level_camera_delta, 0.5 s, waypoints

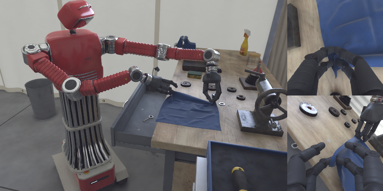R 164 543 1149, 87 47 17, 43 -53 -73, 44, tips 18 -30 147, 18 30 147, -18 7 141, -18 -8 141. L 371 557 1063, 0 86 -51, -87 25 43, 0, tips 18 3 148, 18 -7 149, -18 -8 147, -18 7 148. Camera 744, 0 45 89, 100 -1 0

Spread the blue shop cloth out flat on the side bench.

R501505508495494497499t500500500i500500501m500487493r500514492 L502506507499500501500t500483491i500526486m500524488r500475486
